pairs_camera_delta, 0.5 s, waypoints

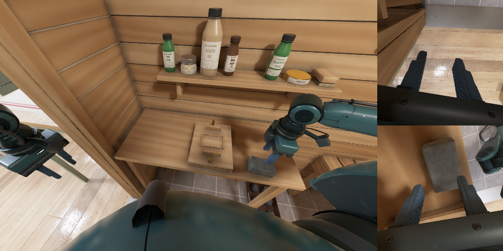R 290 105 474, 0 70 72, -28 69 -67, 49. L -391 133 408, 0 69 72, -36 67 -65, 39. Base. Head -12 46. Camera 515, 0 -70 -72

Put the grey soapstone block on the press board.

R: position x=+8 y=+16 z=+6 rotation rx=+0.0 ry=+0.0 rz=-0.1 grip=+28 | L: position x=+0 y=+0 z=+0 | base forward=+0 left=+0 turn_left=+0.0
